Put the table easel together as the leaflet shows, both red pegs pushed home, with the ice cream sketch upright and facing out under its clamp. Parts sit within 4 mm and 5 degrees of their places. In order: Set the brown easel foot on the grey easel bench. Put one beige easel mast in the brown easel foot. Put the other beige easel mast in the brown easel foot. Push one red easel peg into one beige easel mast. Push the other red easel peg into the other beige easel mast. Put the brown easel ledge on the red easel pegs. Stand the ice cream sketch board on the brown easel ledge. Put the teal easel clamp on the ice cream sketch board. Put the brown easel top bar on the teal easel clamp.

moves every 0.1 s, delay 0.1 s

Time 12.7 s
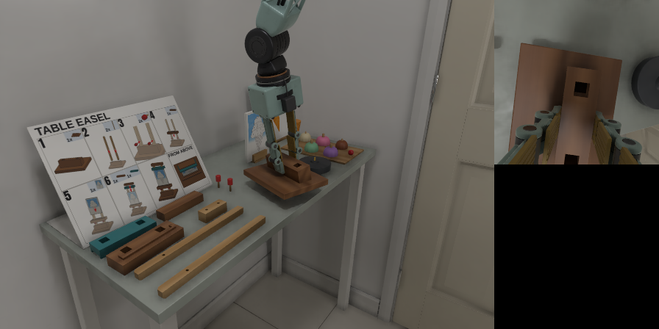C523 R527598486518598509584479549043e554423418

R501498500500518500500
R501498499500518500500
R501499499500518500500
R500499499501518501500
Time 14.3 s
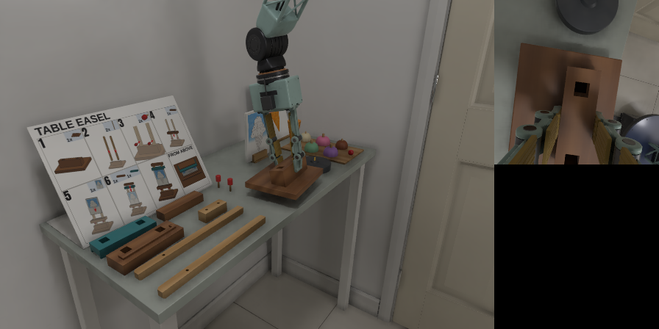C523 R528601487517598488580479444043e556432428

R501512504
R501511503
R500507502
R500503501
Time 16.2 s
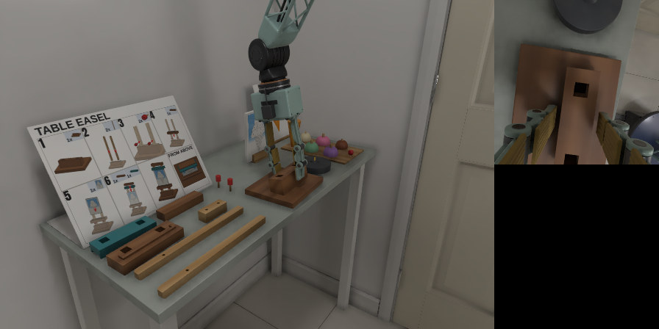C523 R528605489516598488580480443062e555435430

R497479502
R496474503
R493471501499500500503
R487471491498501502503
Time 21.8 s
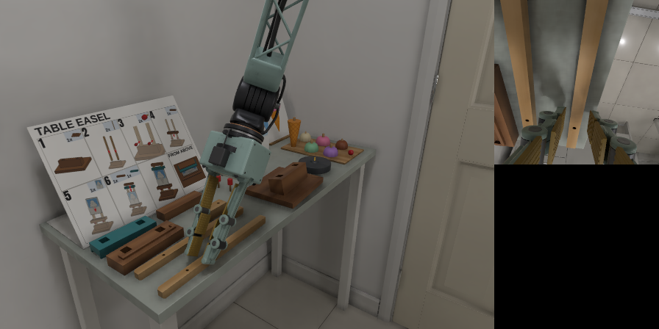C523 R474612401464581454578499438035e543438399

R499507499
R499503499
hold
hold
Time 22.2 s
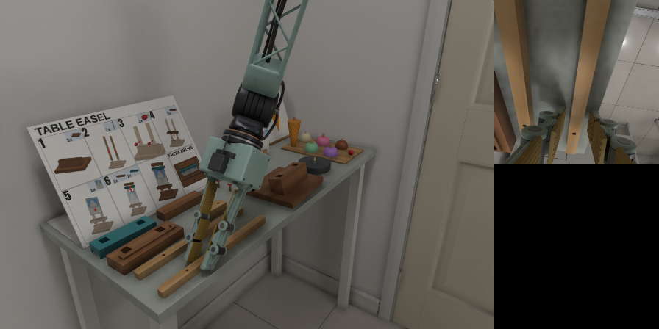C523 R473614401464582454578500438035e542440400

hold
R500500500500500500465
hold
hold
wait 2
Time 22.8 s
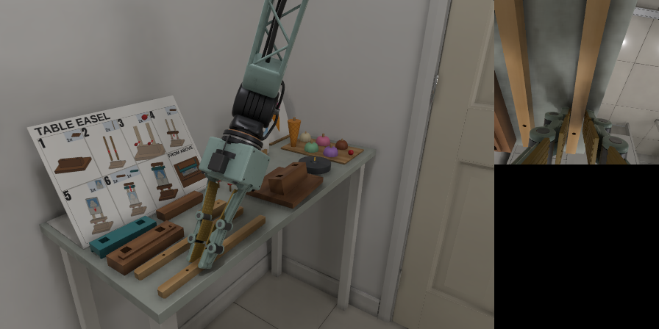C523 R473614401464582455578500438018e542440399

hold
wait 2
R500495500
R501489500
R501483501
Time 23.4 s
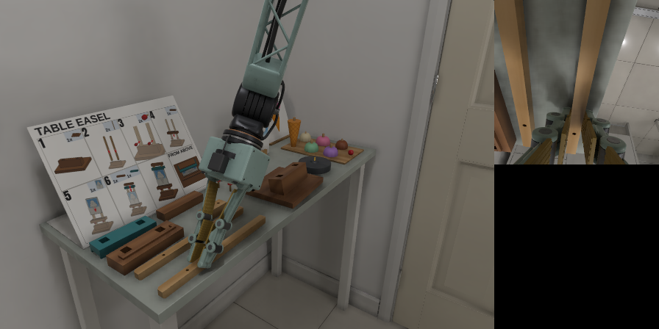C523 R473614401464581454578500438017e542440399

R500479501
R500473501
R502468503501499500500
R505467507503496501500
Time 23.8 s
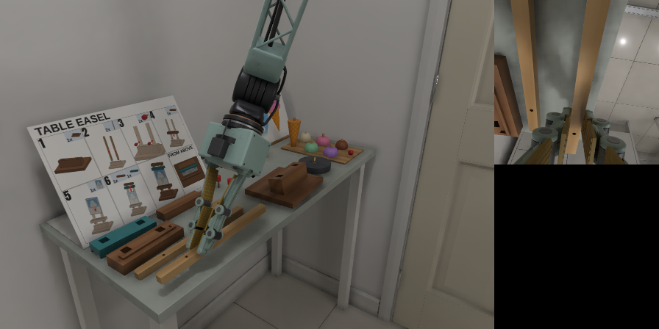C523 R473604401464582455578500438017e546434395

R509469512506494501500
R513474519508492501500
R515480522510490501500
R516486524511489501500
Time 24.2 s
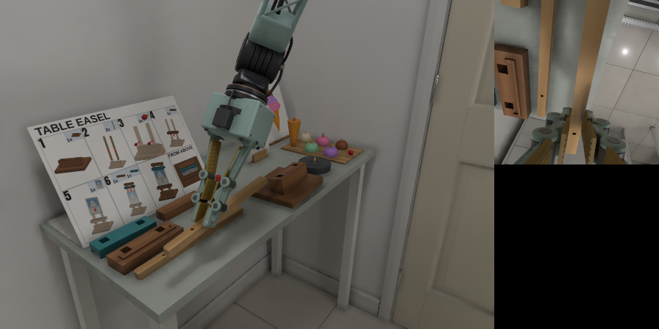C523 R478590407466585460584508446017e556423388

R515489524512489501500
R515490524513490501500
R515491523513490500500
R515491524513490500500
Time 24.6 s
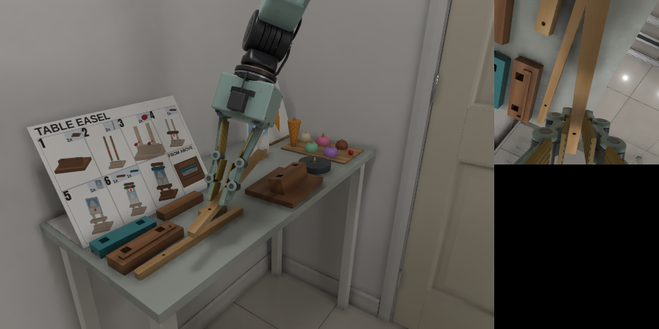C523 R485585417469590470591519462017e563418384

R514492525513489500500
R515492525512489501500
R516492525512490501500
R516492525513490501500
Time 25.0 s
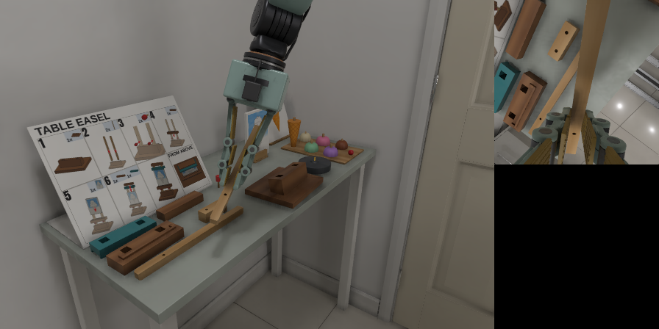C523 R490581427471593480594525478017e567415382

R516491525513490501500
R516491525513490501500
R516491526513490501500
R516491525513490500500
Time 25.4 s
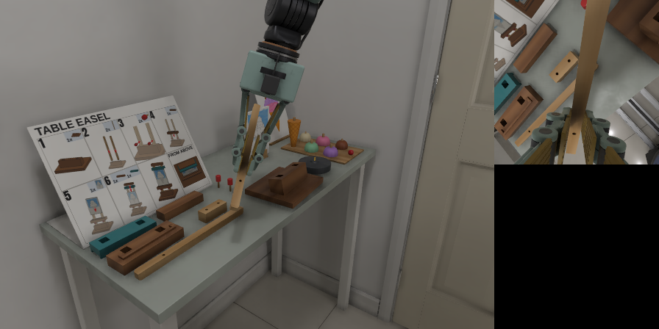C523 R497578438470595492595530498017e573412380

R516491524513490500500
R515491524512490501500
R516491525512490501500
R516491525512490501500
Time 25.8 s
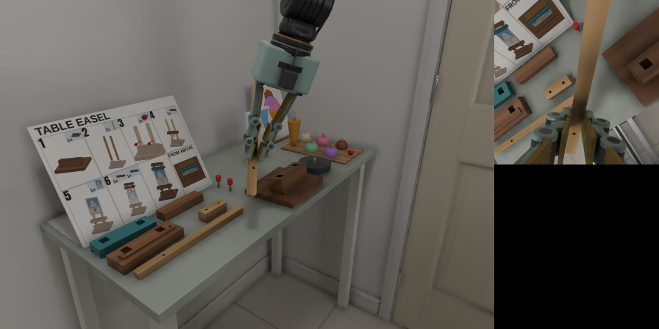C523 R504574448469595504594530518017e579409378

R516491525513490501500
R516491524513490501500
R516492523513491502500
R515492524512491502500
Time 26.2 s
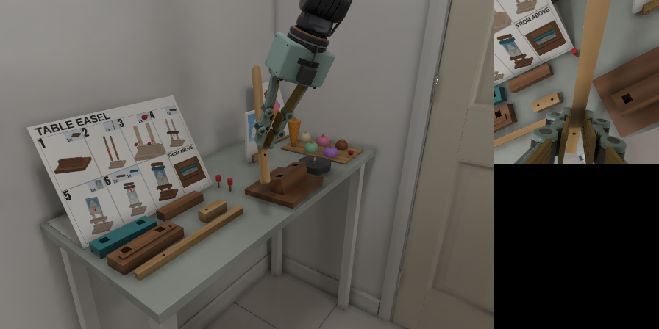C523 R511570459465592515588527538017e585406377

R514492525512490501500
R513492524511491501500
R513491522511491501500
R513491521511492502500
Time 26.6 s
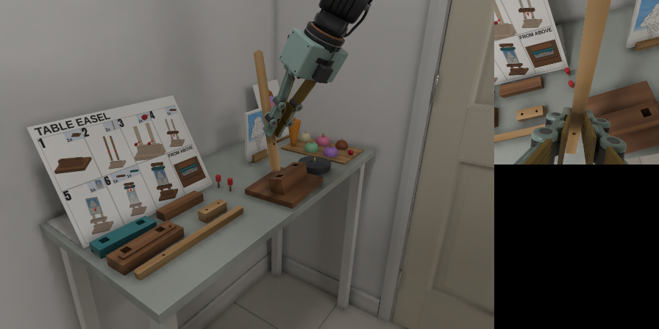C523 R518566470459588526580521556017e591405378

R513492521511492502500
R513493522510492502500
R513492522510491501500
R513492522511491501500
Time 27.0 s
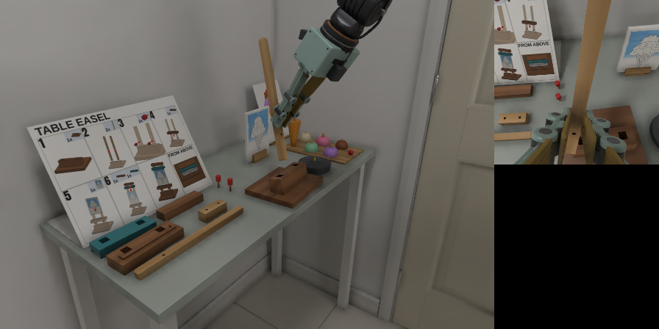C523 R523563478454583532572514567017e595405380

R514495524511491502500
R515498527511491502500
R514505526509493502500
R511511521507495501500
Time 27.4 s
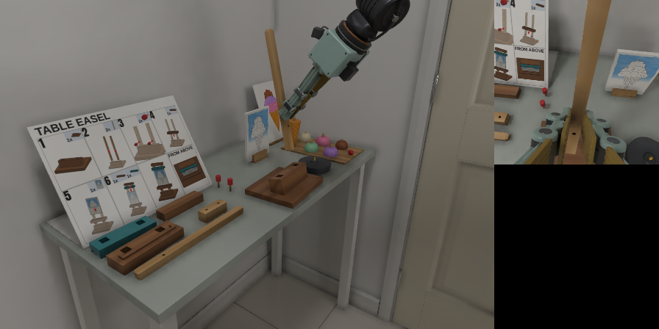C523 R529561489448577537562504579017e600407385

R507516516
R504518511
R504517507501501500500
R503515506
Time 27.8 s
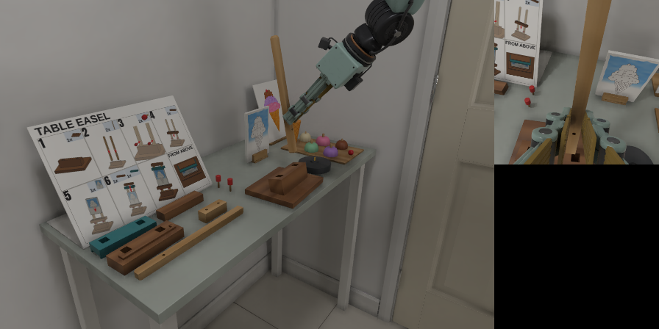C523 R533568496445574538558501582017e601412394

R502511504
R501508503
R501503501
hold
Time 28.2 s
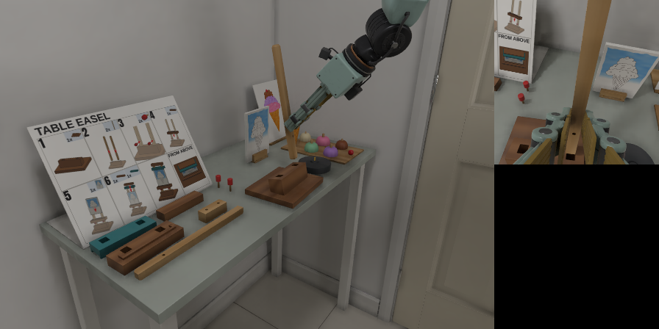C523 R534573498445574539558500581017e600415399

hold
hold
R500502500
R501504500
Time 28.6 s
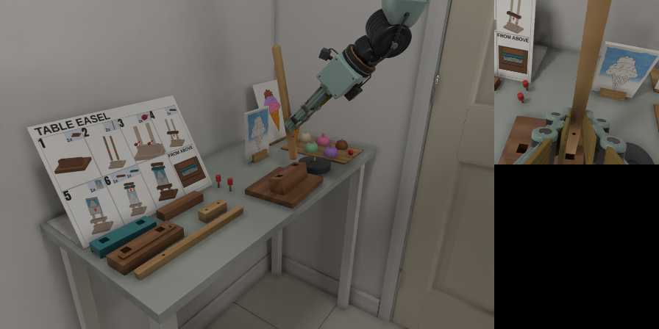C523 R534573498445574540558500581017e600415399

R502506499
R503508499
R503508499
R502508500
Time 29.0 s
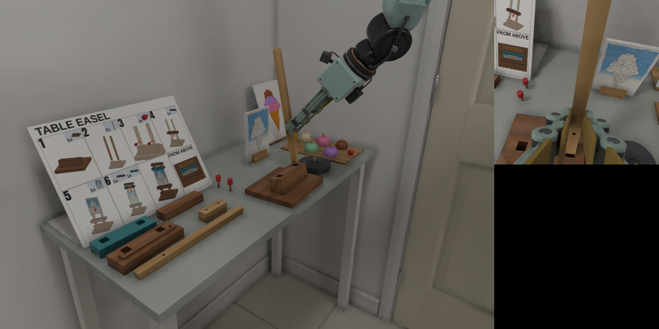C523 R535576498445574540558500581017e600416401

R502507499
R501507499
R501507499
R502508499
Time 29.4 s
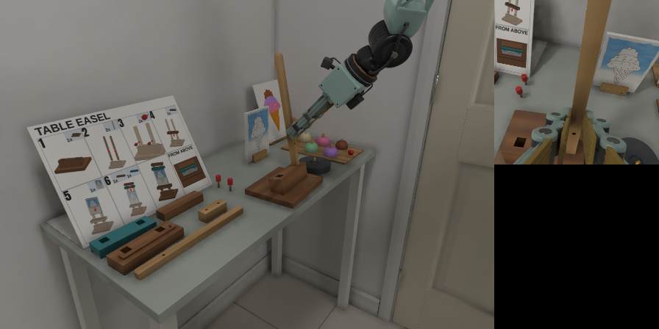C523 R535579498445573540558500581017e600417403

R502508499500499499500
R502508499
R502508499
R502507499
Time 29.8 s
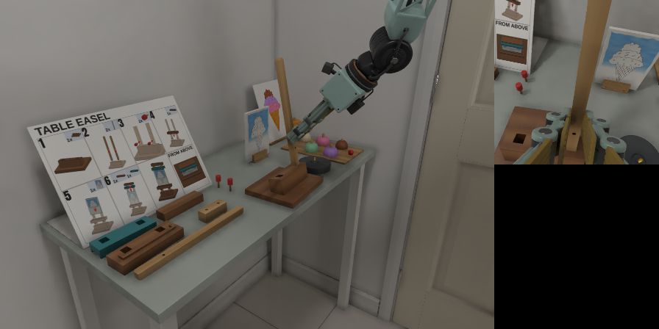C523 R536583497444573539558500582017e599419406

R501505499
R501504499
R501502500
hold
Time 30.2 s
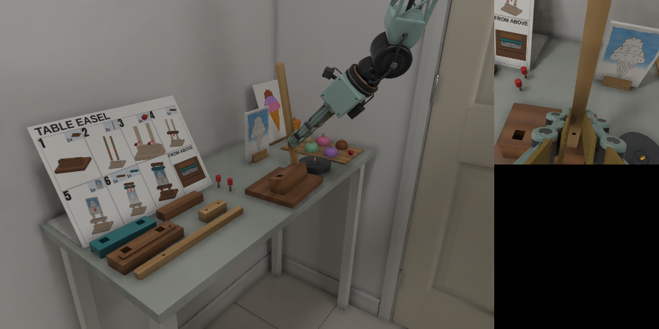C523 R536585497445573539558500582017e599420407

hold
hold
R500501500
hold
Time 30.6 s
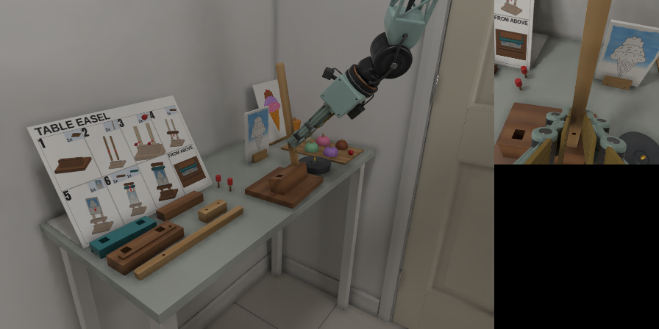C523 R536585497445573539558500582017e599420407

R501502500
R501503499
R501505499
R501504499
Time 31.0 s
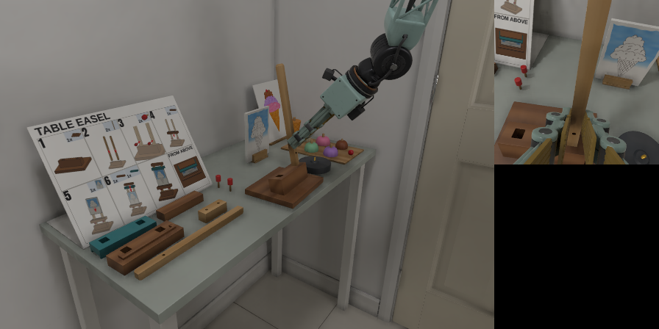C523 R537586497445573539558500582017e599421408

R501504500
R501504500
R501503499
R501503499
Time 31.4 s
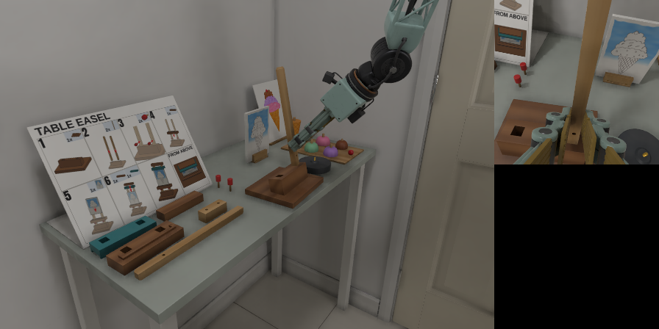C523 R537588496445573539558500582017e599422409

hold
hold
R501502500
R500500500
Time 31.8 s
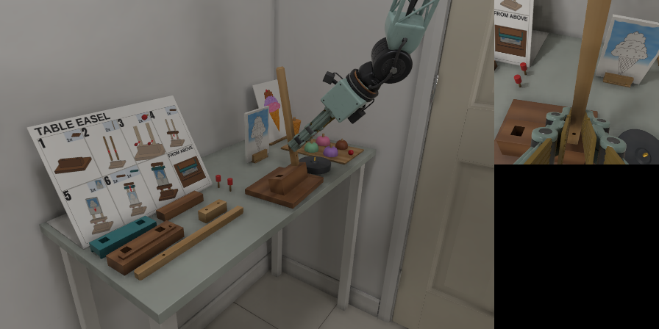C523 R537588496444573539557500582017e599422409

R500499500
R501498499
hold
hold
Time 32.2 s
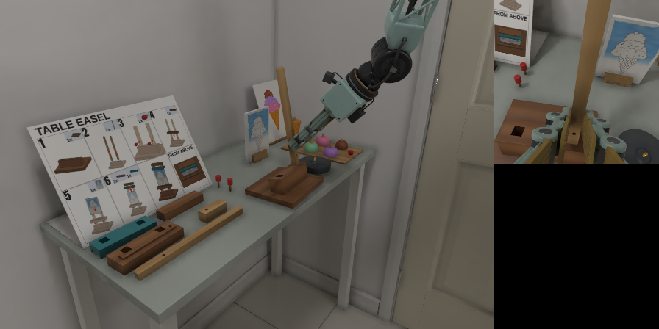C523 R537587496445573539558500582017e599421409

hold
R500500500
hold
R501502500
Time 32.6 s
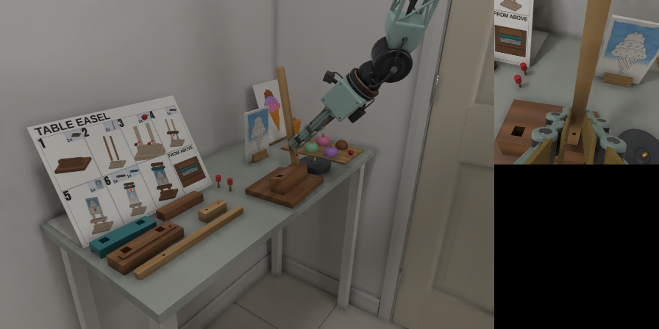C523 R537587496445573539558500582017e599421409

R501503500
R501504500
R501504499
R501505500
